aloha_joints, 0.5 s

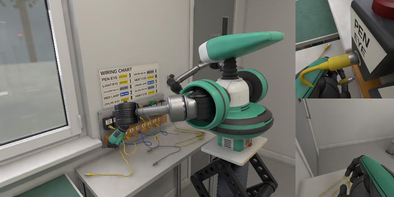R joints 124 24 -124 106 -83 109 25, 447 -197 282, 44 -30 -85, -57 -82 0, 10, tips 17 29 106, 17 65 108, 6 43 74, -10 40 66, -21 39 59. L joints 87 50 -109 88 -125 72 -22, 573 321 84, 44 -20 -88, 10 -96 27, 1, tips 17 -37 106, 19 -60 108, 7 -45 63, -10 -43 56, -22 -42 51. Torso joints 317. Base. Camera -371 810 666, 74 -61 -27, -65 -76 -5
[1.524, 0.867, -1.896, 1.536, -2.187, 1.262, -0.383, 0.01, 0.017, -0.037, 0.106, 0.019, -0.060, 0.108, 0.007, -0.045, 0.063, -0.010, -0.043, 0.056, -0.022, -0.042, 0.051, 2.173, 0.411, -2.168, 1.847, -1.453, 1.900, 0.430, 0.11, 0.017, 0.029, 0.106, 0.017, 0.065, 0.108, 0.006, 0.043, 0.074, -0.010, 0.040, 0.066, -0.021, 0.039, 0.059, 0.317, 0.000, 0.000, 0.000]

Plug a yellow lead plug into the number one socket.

[1.529, 0.867, -1.891, 1.527, -2.178, 1.265, -0.397, 0.00, 0.019, -0.044, 0.102, 0.020, -0.052, 0.104, 0.007, -0.045, 0.063, -0.010, -0.043, 0.056, -0.021, -0.042, 0.051, 2.171, 0.410, -2.169, 1.845, -1.454, 1.899, 0.428, 0.11, 0.017, 0.029, 0.107, 0.017, 0.066, 0.108, 0.006, 0.044, 0.074, -0.010, 0.040, 0.066, -0.021, 0.040, 0.059, 0.317, 0.000, 0.000, 0.000]
